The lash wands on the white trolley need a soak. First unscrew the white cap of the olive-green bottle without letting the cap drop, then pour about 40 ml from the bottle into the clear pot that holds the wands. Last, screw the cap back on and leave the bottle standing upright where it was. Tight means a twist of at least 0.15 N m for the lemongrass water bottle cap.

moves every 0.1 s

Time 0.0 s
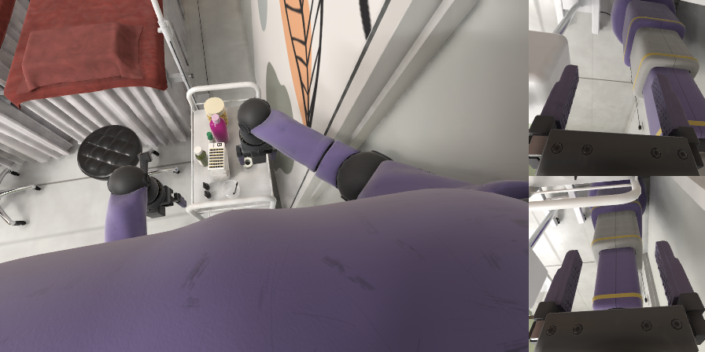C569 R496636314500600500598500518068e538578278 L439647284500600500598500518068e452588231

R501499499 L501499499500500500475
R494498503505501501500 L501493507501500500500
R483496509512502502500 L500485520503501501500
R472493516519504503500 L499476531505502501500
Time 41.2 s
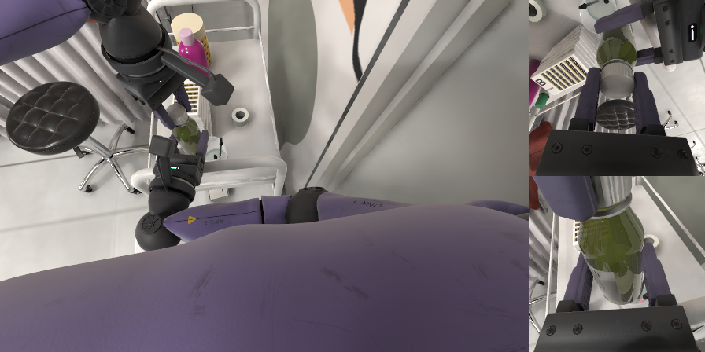C569 R467593308508516598600501492042e519580264 L466577304500600500445500417028e421532272

L501499498501552500500
L501499498501550501500
L501500499501541500500e501497501
L501500499501532500500
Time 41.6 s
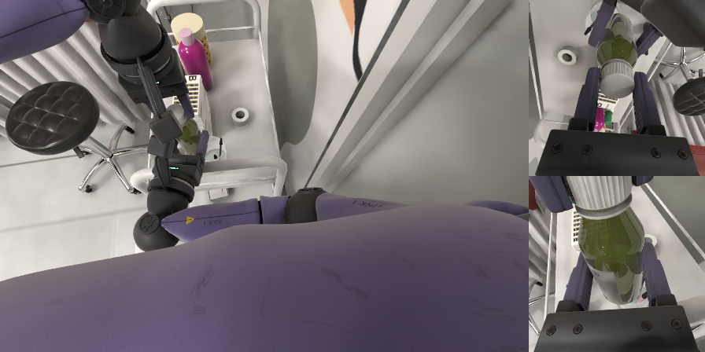C569 R467593307509517598600500490042e518579264 L466576304500600500402500478029e421531272

L501500498500525500500
R500499499 L500499498500518500500
L501499499500510500500
L501500499500505500500
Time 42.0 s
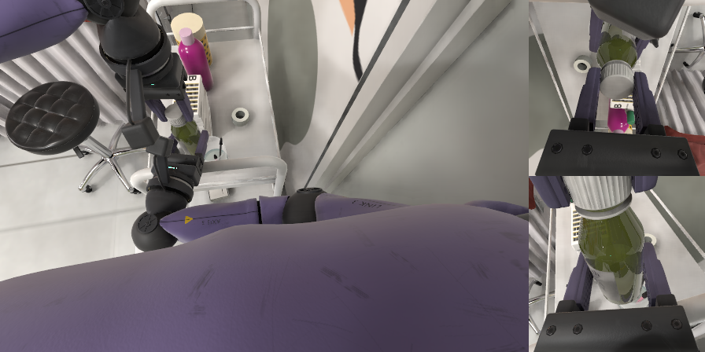C569 R467593307510517598600500490042e518579264 L466576304500600500400500498028e421531272

hold
hold
hold
hold
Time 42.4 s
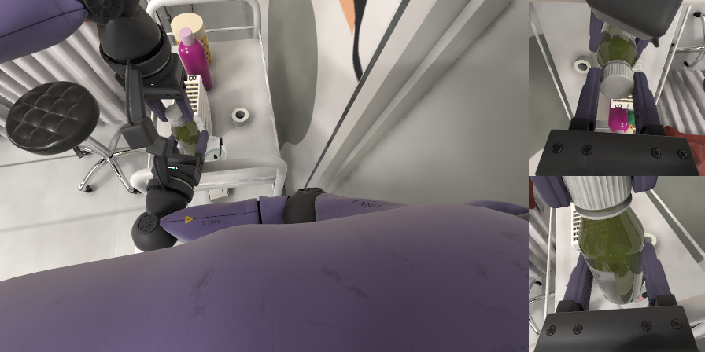C569 R467593307510517598600500490042e518579264 L466577304500600500400500499028e421531272

hold
R500498499
hold
hold
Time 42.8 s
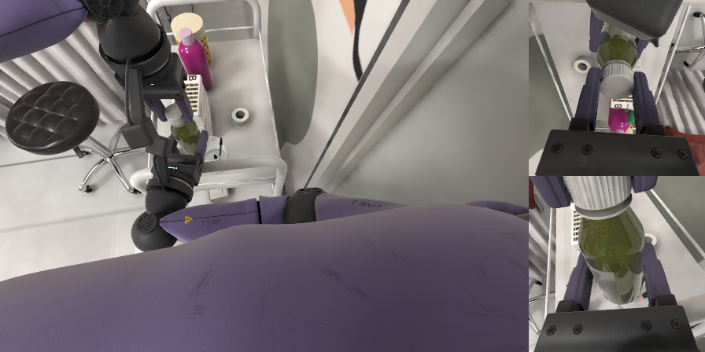C569 R467593307510517598600500490042e518579264 L466576304500600500400500499028e421531272

R500499499
hold
hold
hold
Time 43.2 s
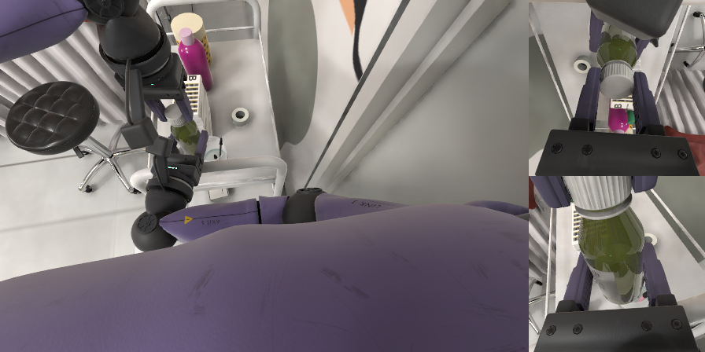C569 R467593307510517598600500490042e518579264 L466576304500600500400500499028e421531272

hold
hold
hold
hold
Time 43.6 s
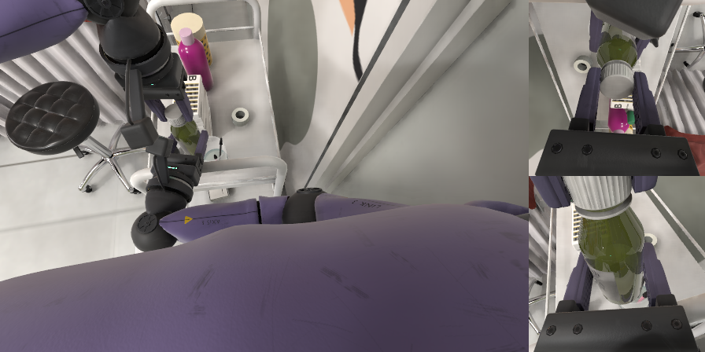C569 R467593307510517598600500490042e518579264 L466576304500600500400500499028e421531272

L502500499500502500515
hold
hold
hold
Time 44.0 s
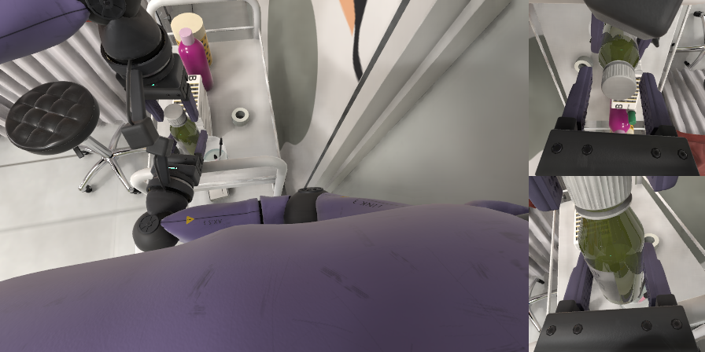C569 R466592307508517598600500492042e518579264 L466577304500600500400500500043e421531272

hold
hold
hold
hold
